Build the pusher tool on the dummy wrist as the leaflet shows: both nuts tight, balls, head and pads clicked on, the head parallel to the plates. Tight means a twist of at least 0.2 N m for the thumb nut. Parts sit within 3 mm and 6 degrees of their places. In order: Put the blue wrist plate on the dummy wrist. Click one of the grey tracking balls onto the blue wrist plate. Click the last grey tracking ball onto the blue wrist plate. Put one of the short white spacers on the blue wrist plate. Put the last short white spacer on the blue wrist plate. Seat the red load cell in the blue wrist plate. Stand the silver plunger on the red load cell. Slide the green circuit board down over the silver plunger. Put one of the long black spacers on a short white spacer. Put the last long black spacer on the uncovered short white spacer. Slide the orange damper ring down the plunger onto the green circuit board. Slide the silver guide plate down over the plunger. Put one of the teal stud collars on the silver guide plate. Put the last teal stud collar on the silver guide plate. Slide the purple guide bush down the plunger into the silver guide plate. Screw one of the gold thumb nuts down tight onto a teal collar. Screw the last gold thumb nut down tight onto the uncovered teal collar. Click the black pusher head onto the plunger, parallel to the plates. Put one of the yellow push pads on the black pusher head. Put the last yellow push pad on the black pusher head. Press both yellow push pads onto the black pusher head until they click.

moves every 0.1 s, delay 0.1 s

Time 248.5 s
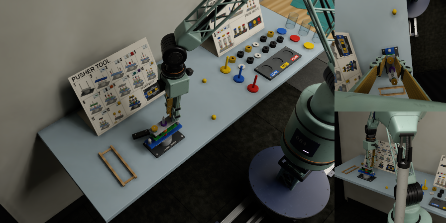C550 R507760467500600501554500416037e592595475

R500500500500461500500
R500499500500460500500
R500500500500460500500
R501500500500461500500
R501500500500461500500
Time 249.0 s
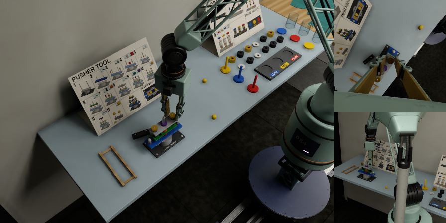C550 R507761467500600501597500475037e592595475

R500500500500461500500
R500500500500460500500
R500500500500460500500
R500499501500461500500
R500500501500461500500
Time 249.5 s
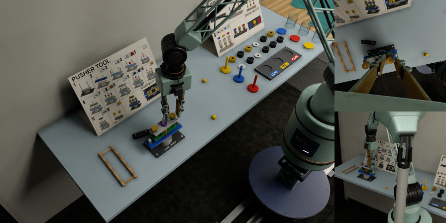C550 R507760467499600500588500548037e593595475

R500500500500460500500
R500500500500461500500
R500500500500470500500
R500500500500479500500
R500500500500489500500
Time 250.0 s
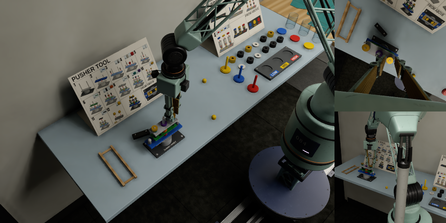C550 R507760467499600500540500592037e593595475

hold
hold
R500500500500500500463
hold
hold
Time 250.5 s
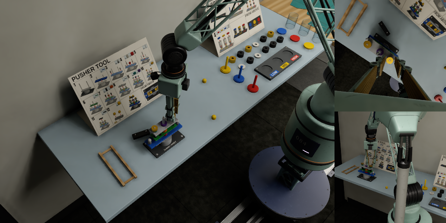C550 R507760467499600500533500594035e593595475

hold
hold
hold
R500500501500501500500
R500500501500508500500
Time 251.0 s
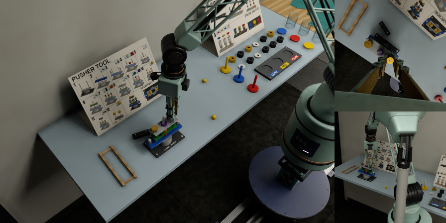C550 R507760467499600500533500594025e592595475

R500500501500517500500
R500500501500527500500
R500500501500535500500
R500500501500539500500
R500500501500540500500
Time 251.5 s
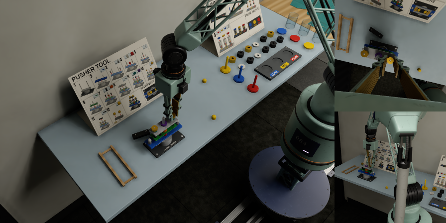C550 R507761467499600500576500564025e592595475

R500500501500540500500
R500500501500540500500
R500500501500541500500
R500500501500541500500
R500500501500540500500
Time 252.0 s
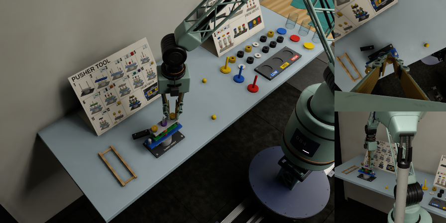C550 R507761467500600501600500494025e592595475

R500500501500540500500
R500500501500541500500
R500500501500540500500
R500499501500540500500
R500500502500540500500
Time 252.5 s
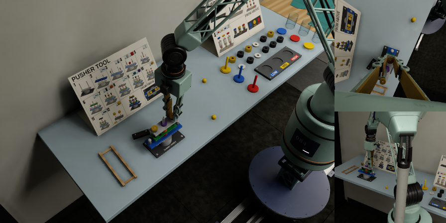C550 R507761467500600500569500428025e592595475

R500499502500541500500
R500499501500540500500
R500499501500540500500
R500499501500541500500
R500500501500540500500
